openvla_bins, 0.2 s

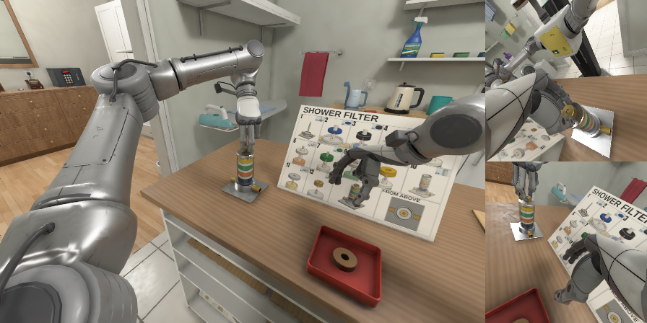R 251 67 461, -25 86 44, -8 -47 88, 68, tips 12 9 134, 26 92 136, 7 93 136, -11 43 71. L 8 -50 592, 1 88 47, -16 -46 87, 22, tips 15 -31 134, 26 -70 135, 6 -70 135, -11 -47 60. Head 35 28. Camera 1281, 0 -88 -47

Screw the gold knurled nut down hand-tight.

128 128 128 128 128 128 166 128 128 128 128 128 128 128 128 128 128 128 128 128 128 128 128 128 128 18 127 130 129 128 127 128 128 128 128 128 128 128 128 128
